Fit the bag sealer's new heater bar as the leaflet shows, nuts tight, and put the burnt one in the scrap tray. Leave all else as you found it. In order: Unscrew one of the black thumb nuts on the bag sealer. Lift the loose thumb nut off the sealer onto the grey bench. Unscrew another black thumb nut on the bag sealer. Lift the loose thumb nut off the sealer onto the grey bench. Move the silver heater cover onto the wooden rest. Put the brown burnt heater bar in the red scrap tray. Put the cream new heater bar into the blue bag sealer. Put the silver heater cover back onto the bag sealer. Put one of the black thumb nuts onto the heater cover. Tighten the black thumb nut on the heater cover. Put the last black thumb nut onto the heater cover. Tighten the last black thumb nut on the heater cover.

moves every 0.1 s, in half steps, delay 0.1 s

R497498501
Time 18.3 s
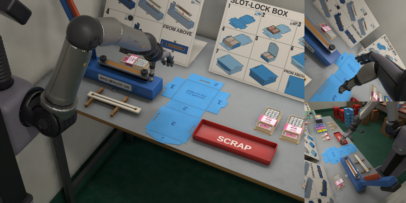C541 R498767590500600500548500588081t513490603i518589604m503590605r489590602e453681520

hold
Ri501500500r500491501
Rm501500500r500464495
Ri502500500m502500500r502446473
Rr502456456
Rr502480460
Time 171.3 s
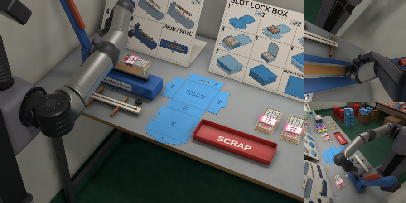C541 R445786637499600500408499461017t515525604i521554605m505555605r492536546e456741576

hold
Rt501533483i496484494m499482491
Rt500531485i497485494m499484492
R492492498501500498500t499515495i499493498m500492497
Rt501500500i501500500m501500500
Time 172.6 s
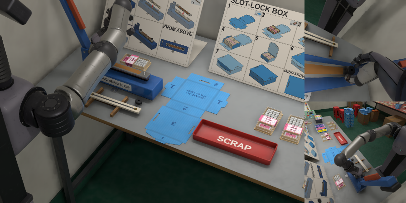C541 R444785637500600500409500459034t514515604i521562605m505562605r492534551e454741577

Rr500500503
hold
R500498500500516500500
R500498500500536500500t500501500e557496470
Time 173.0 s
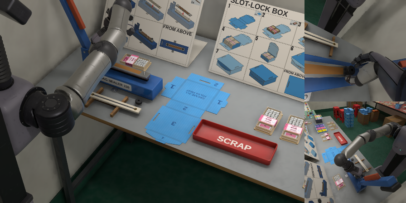C541 R444785637500600500409500459035t513515604i520562605m505563605r492534555e454741577

R501496498500560500500
R501496498500576500500
R499496497500586500500
R497496496502594501500
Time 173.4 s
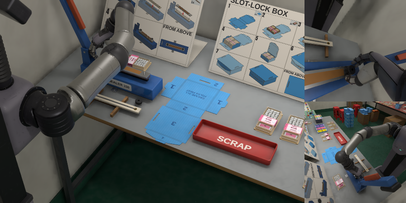C541 R445785637501600500401501485034t513516604i520562605m505563605r492534555e465739570

R496498498502600501500
R498498499502606501500e561464423
R498498499501610503500
R499498497501612503500
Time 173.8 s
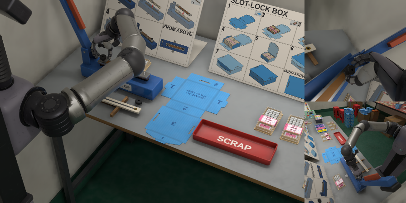C541 R445785637501600500408501540034t513516604i520562605m505563605r492534555e478734558

R496500498502614501500e503414457
R494502499502614501500e459376483
R491502500502612501500e407346509
R494500499501608503500e348332529
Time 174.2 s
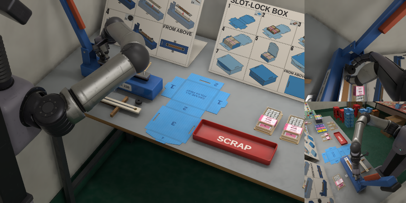C541 R445786637501600499451501587034t513516604i520562605m505563605r492534555e480721550

R499500497501606503500
R505498498502604501500
R507496499501602498500e297438540
R506496501501596498500
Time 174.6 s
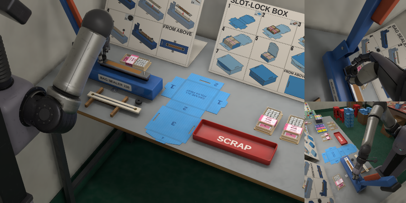C541 R444787637499600499509501600034t513516604i520562605m505563605r492534555e451696556

R502498501501590498500e396500523
R499500502503580499500e441510521
R497500501501560498500
R497500501500534500500
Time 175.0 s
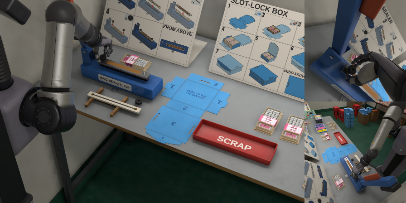C541 R445786637500600500558500582034t513516604i520562605m505563605r492534555e430694561

R498500499500514500500
hold
hold
hold
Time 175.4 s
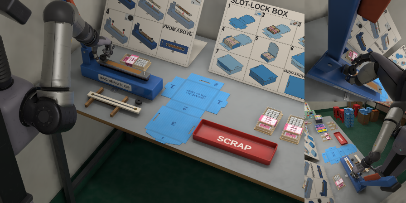C541 R445786637500600500569500572034t513516604i520562605m505563605r492534555e428694562

Rt500504500i500496500m500496500
Rt500511500i500489500m500489500
Rt500511500m500489500
Rt500504500i499499500m500498500
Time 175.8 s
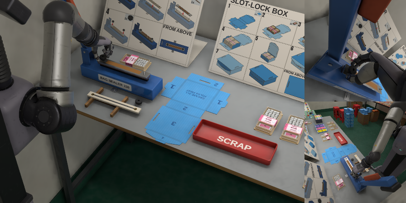C541 R445786637500600500569500572022t513522604i521556605m505557605r492534555e428694562

Rt501516495i498495498m500494497r500500498
Rt503529487i497488495m500487493
Rt504534483i498483494m499483492r500500497
Rm499483492
